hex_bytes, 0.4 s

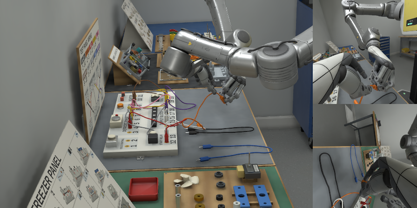R 196 612 1686, -60 77 -22, 35 0 -94, 0, tips 19 47 123, 19 67 123, 7 48 69, -11 46 62. L 163 559 1672, 52 83 20, -8 28 -96, 11, tips 15 -31 134, 16 -70 135, 7 -47 80, -11 -43 72. Base. Camera 734, -2 34 94, 100 5 0

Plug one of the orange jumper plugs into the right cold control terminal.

8008007F9800800800FF17FA7DA8137F582180D8008007F380080080082283992F7AA836801E4E800800800800800800800800800800800800800800800
